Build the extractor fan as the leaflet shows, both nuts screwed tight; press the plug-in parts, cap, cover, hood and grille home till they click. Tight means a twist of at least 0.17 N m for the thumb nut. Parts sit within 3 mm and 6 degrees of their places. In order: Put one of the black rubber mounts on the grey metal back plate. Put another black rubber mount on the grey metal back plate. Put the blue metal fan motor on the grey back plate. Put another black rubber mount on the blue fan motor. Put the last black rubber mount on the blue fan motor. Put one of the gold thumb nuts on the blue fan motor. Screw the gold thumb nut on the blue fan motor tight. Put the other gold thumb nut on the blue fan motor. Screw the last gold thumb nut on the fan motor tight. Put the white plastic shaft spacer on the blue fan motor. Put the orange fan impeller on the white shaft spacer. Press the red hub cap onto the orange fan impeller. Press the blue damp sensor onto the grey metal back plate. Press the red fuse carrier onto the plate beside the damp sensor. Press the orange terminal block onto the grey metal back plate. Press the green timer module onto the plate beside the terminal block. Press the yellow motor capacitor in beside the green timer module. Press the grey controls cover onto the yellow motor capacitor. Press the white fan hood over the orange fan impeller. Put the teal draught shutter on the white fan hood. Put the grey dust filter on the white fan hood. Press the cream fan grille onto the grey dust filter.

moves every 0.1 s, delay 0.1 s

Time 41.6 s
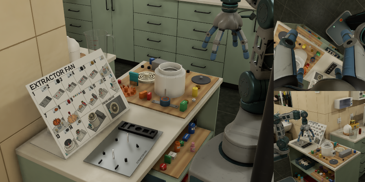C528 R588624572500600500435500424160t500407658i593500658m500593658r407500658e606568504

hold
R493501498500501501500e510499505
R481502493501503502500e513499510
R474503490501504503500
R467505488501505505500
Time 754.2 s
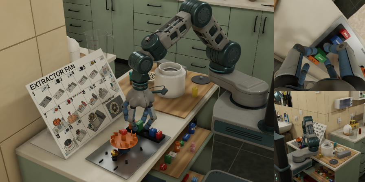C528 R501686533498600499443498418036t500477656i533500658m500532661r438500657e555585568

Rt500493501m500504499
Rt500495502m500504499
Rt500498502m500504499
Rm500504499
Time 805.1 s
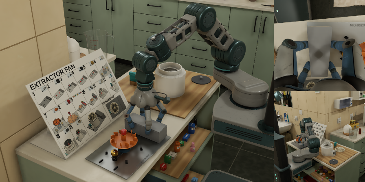C528 R506682528500600500401500483082t500450657i551500657m500551657r450500657e559589567

R500500500m502487498
Rm502487498
Rm502486498r513499498
Rm502486498r513499498
R501499500m502486497
R502499500m502486497
Rm502486497
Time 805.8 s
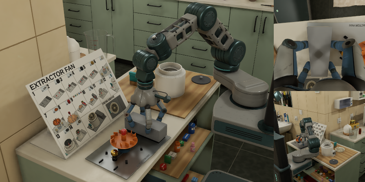C528 R507682528500600500401500483082t500450657i551500657m500551657r449500657e560588567

Rm502487497
Rm502486497
Rm502486498
Rm502486498
Rm502486498
Rm502486497
R501500500m502486497
R501501500m502486497
Rm502487498
R501501501m502487498r513499498
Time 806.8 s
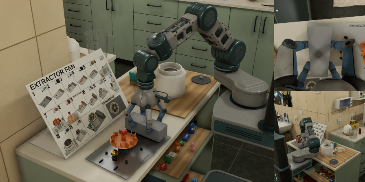C528 R507682528500600500401500483082t500450657i551500657m500551657r449500657e560588567

R501501500i486499498m502487498r513499498
R500502500i486499498m502487498r513499498
Rm502486498r513499498
R500501500i486499497m502487498r513499497
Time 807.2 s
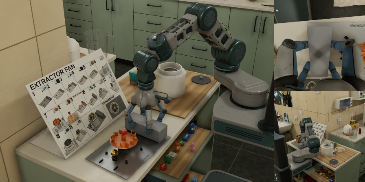C528 R507683528500600500401500483082t500450657i551500657m500551657r449500657e560588567

R500501500i486499497m502487497r513499497
Ri486499497m502486497r513499497
R500501500i486499497m502486498r513499498
R500501500i486499497m502487498r513499498
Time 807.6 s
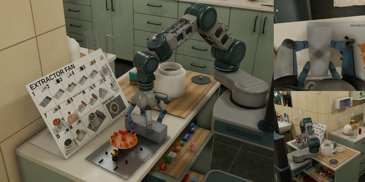C528 R507683528500600500401500483082t500450657i551500657m500551657r450500657e560588567

R501501500i486499497m502487498r513499498
R501501500i486499497m502487498r513499498
R500501500i486499497m502487498r513499498
R500502500i486499497m502487498r513499498
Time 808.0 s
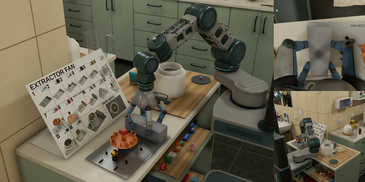C528 R507684528500600500401500483082t500450657i551500657m500551657r449500657e560589567

Ri486499498m502487498r513499498
R501501500i486499498m502487498r513499498
Ri486499498m502487498r513499498
R501502500i486499497m502487498r513499498
Ri486499497m502487498r513499498
Ri486499497m502487498r513499498
R501499500i486499498m502486498r513499498
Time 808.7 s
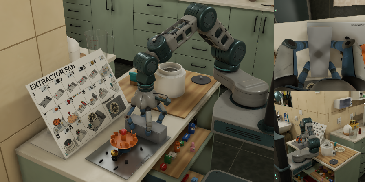C528 R507684528499600500401499484082t500450657i551500657m500551657r449500657e560589567

R501499500i486499498m502486498r513499498
Ri486499498m502486498r513499498
Ri486499497m502486497
Ri486499497m502486497
Ri486499497m502486497
Ri486499497m502486497
R500499499i486499497m502486497
Ri486499497m502486497
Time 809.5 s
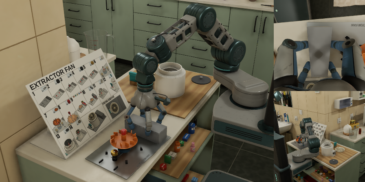C528 R506684528500600500401500484082t500450657i551500657m500551657r450500657e559589567

Ri486499498m502487498r513499498
Ri486499498m502487498r513499498
Ri486499498m502487498r513499498
Ri486499497m502487497
Ri486499497m502487497r513499497
Ri486499497m502487497r513499497
Ri486499497m502487498r513499498
Ri486499497m502487498r513499498
Ri486499497m502487498r513499498
R500498499i486499497m502487498r513499498
Ri486499498m502487498r513499498
R500497499i486499498m502487498r513499498
Ri486499498m502487498r513499498
R500500500i486499497m502487498r513499498
Ri486499497m502487498r513499498
Ri486499497m502487498r513499498
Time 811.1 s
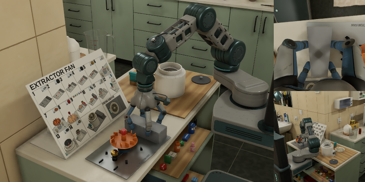C528 R506684528500600500401500483082t500450657i551500657m500551657r449500657e559589567

Ri486499497m502487498r513499498
Ri486499497m502487498r513499497
Ri486499497m502487498r513499497
Ri486499497m502487498r513499498
R500499499i486499497m502487498r513499498
Ri486499497m502487498r513499498
Ri486499497m502487498r513499498
Ri486499498m502487498r513499498
Ri486499498m502487498r513499498
Ri486499497m502487498r513499498
Ri486499497m502487498r513499498
Ri486499497m502487498r513499498
Rt500505499i490499498m502491498r509499498
Rt500502500i497500500m500497500r503500500
Rt500499500i501500500m500501500r499500500
Rt500497500i503500500m500503500r497500500
Rt500494500i505500500m500505500r495500500
R500500500t500491500i509500500m500509500r492500500
Rt500492500i507500500m500507500r492500500
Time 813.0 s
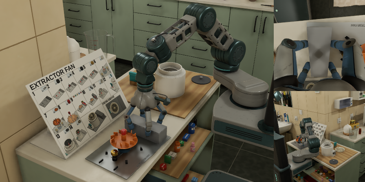C528 R506684528500600500401500483089t500446657i554500657m500554657r446500657e559589567

Rt500497500i503500500m500503500r495500500
Rr499500500
hold
R500500500t500501500r501500500
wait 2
R500491500t500498500i502500500m500502500r499500500
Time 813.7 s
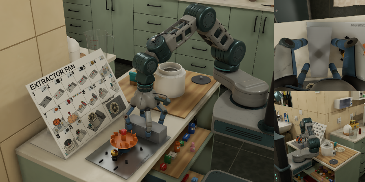C528 R506684528500600500401500483100t500440657i560500657m500560657r440500658e559589567

R500482501
R500479501
R500479500r499500500
R501479500
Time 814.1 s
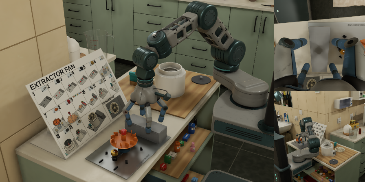C528 R506678528500600500401500483104t500439657i561500657m500561657r439500658e560587568

R500481500
R500489500
R500496500
hold
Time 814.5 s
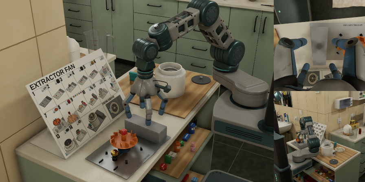C528 R506671528500600500401500483104t500439657i562500657m500561657r439500658e562584569

hold
R504492509500494500500t500494500i506500500m500506500r494500500
R508483519500488500500t500483500i517500500m500517500r482500500
R510479524500486500500
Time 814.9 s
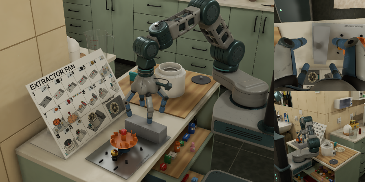C528 R507669530500600500403500478110t500435657i565500657m500564657r436500658e563583570

R510480524500486500500i511500500
R510480522501486500500
R511480523501487499500r499500500
R510480523500487499500
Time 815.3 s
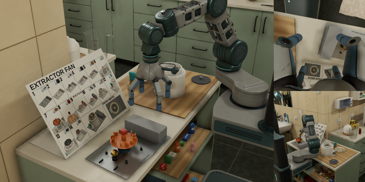C528 R512660540499600500409499458137t500422657i578500657m500578657r422500658e571578577

R509481524500486500500
R510487526501486500500
R510493526501486499500
R509497527500486499500
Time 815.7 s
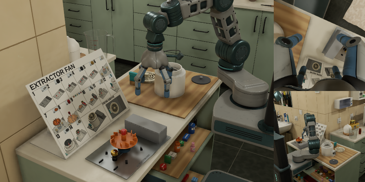C528 R516653551499600500420500440137t500422657i578500657m500578657r422500658e578574584

R509498528500485500500
R509497528500485500500
R509497527501486500500
R509498528501486500500
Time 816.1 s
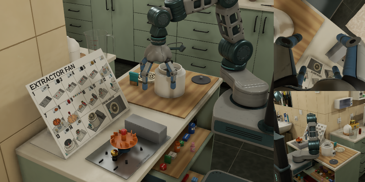C528 R520652563500600500436499423137t500422657i578500657m500578657r422500658e585572589

R509497528500485500500
R509497528500485499500
R508498527501486499500
R508498527501486500500
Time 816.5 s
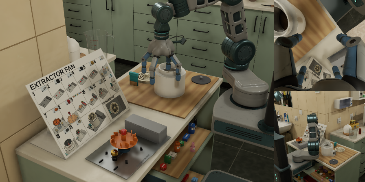C528 R524651575500600500455500411137t500422657i578500657m500578657r422500658e591571594

R509498527500485500500
R509498528500485500500
R508497528501485500500
R509499529501485500500
